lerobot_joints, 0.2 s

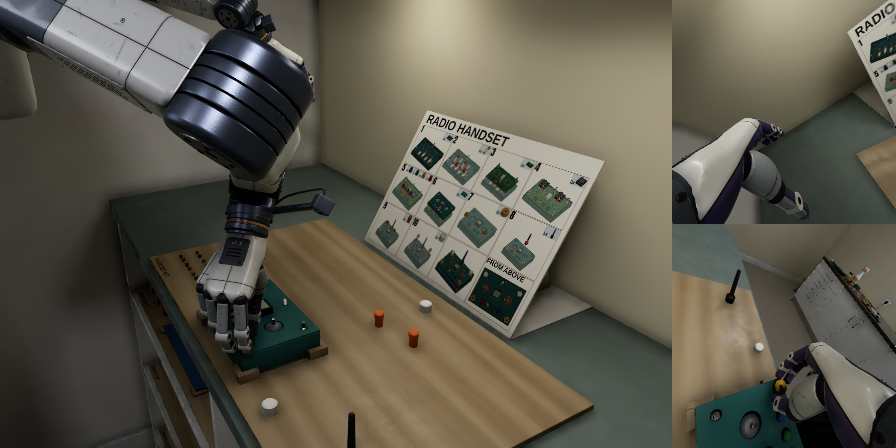R joints 55 59 -99 114 70 -97 -157, 291 -336 67, 0 0 -100, -77 -63 -1, 22, tips 15 28 124, 24 65 125, 6 65 125, -10 40 65, -22 40 59. L joints 94 37 -107 90 -122 56 -114, 664 167 268, 0 0 -100, -100 1 0, 96, tips 15 12 123, 21 -106 124, 4 -106 125, -13 -106 122, -28 -104 102. Torso joints 886. Base. Camera 21 -934 509, 53 75 -39, 82 -58 0
{"right_j1.pos": 55.0, "right_j2.pos": 59.1, "right_j3.pos": -98.8, "right_j4.pos": 113.7, "right_j5.pos": 69.8, "right_j6.pos": -97.5, "right_j7.pos": -157.4, "right_grip.pos": 23, "right_thumb_x.pos": 14.9, "right_thumb_y.pos": 28.2, "right_thumb_z.pos": 124.0, "right_index_x.pos": 23.9, "right_index_y.pos": 65.3, "right_index_z.pos": 125.4, "right_middle_x.pos": 5.8, "right_middle_y.pos": 65.3, "right_middle_z.pos": 125.4, "right_ring_x.pos": -9.8, "right_ring_y.pos": 40.0, "right_ring_z.pos": 65.4, "right_little_x.pos": -21.8, "right_little_y.pos": 39.6, "right_little_z.pos": 58.6, "left_j1.pos": 93.9, "left_j2.pos": 37.1, "left_j3.pos": -106.6, "left_j4.pos": 90.0, "left_j5.pos": -121.6, "left_j6.pos": 56.1, "left_j7.pos": -113.8, "left_grip.pos": 100, "left_thumb_x.pos": 15.0, "left_thumb_y.pos": 12.1, "left_thumb_z.pos": 123.1, "left_index_x.pos": 21.1, "left_index_y.pos": -105.7, "left_index_z.pos": 124.2, "left_middle_x.pos": 4.0, "left_middle_y.pos": -106.2, "left_middle_z.pos": 125.3, "left_ring_x.pos": -12.6, "left_ring_y.pos": -105.9, "left_ring_z.pos": 121.6, "left_little_x.pos": -28.2, "left_little_y.pos": -104.4, "left_little_z.pos": 102.2, "t1.pos": 886.2, "forward.pos": 0.0, "left.pos": 0.0, "turn_left.pos": 0.0}

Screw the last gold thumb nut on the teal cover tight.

{"right_j1.pos": 54.9, "right_j2.pos": 59.0, "right_j3.pos": -98.8, "right_j4.pos": 113.8, "right_j5.pos": 69.7, "right_j6.pos": -97.5, "right_j7.pos": -157.2, "right_grip.pos": 24, "right_thumb_x.pos": 14.9, "right_thumb_y.pos": 27.6, "right_thumb_z.pos": 124.0, "right_index_x.pos": 23.9, "right_index_y.pos": 65.9, "right_index_z.pos": 125.4, "right_middle_x.pos": 5.7, "right_middle_y.pos": 65.4, "right_middle_z.pos": 125.4, "right_ring_x.pos": -9.8, "right_ring_y.pos": 39.9, "right_ring_z.pos": 65.2, "right_little_x.pos": -20.8, "right_little_y.pos": 39.6, "right_little_z.pos": 59.5, "left_j1.pos": 94.0, "left_j2.pos": 37.2, "left_j3.pos": -106.6, "left_j4.pos": 90.0, "left_j5.pos": -121.6, "left_j6.pos": 56.0, "left_j7.pos": -113.8, "left_grip.pos": 100, "left_thumb_x.pos": 15.0, "left_thumb_y.pos": 12.0, "left_thumb_z.pos": 123.1, "left_index_x.pos": 21.1, "left_index_y.pos": -105.7, "left_index_z.pos": 124.2, "left_middle_x.pos": 4.0, "left_middle_y.pos": -106.2, "left_middle_z.pos": 125.3, "left_ring_x.pos": -12.6, "left_ring_y.pos": -105.9, "left_ring_z.pos": 121.5, "left_little_x.pos": -28.2, "left_little_y.pos": -104.4, "left_little_z.pos": 102.2, "t1.pos": 886.2, "forward.pos": 0.0, "left.pos": 0.1, "turn_left.pos": 0.0}
